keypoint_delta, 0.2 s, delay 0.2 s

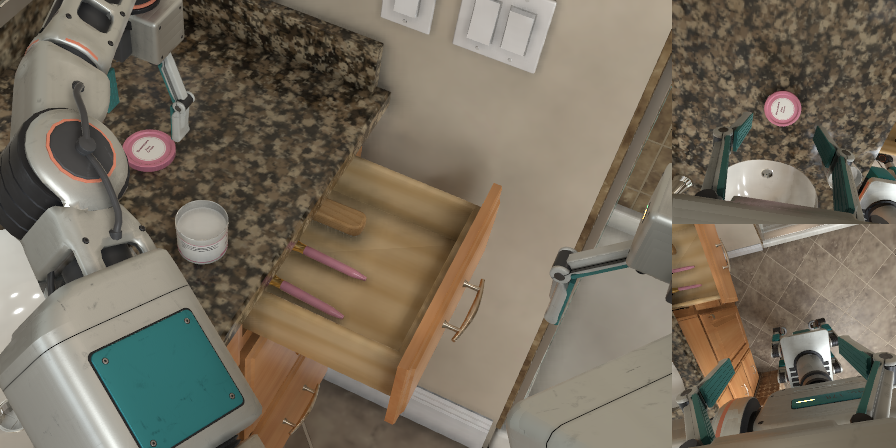R 305 656 417, 0 100 0, 90 0 -44, 144. L -174 870 877, 0 100 -1, 90 -1 -44, 92. Camera 1097, 6 77 63, 100 -8 0

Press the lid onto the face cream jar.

R500500500500500499500500499 L499513508499500503499499503
